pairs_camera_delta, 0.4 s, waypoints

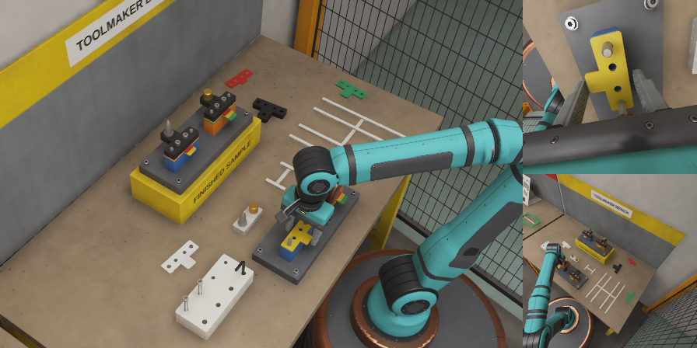R 97 138 1497, -7 65 76, -84 -45 31, 60. Camera 1292, 7 -65 -76

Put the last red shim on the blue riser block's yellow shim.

position x=+4 y=-25 z=-24 rotation rx=+0.1 ry=+0.0 rz=+0.0
